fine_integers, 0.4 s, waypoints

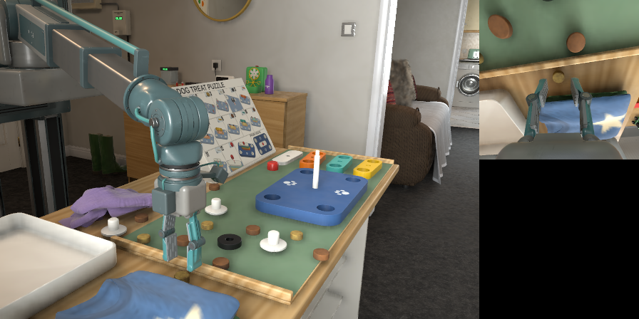R 764 -329 48, 0 0 -100, 98 -17 0, 42. Camera 1121 -847 389, -42 87 -27, 90 44 1
76444,-32861,4777,-24053,-20204,14,4192

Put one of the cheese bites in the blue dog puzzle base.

76355,-32682,2177,-24090,-20157,1,4193
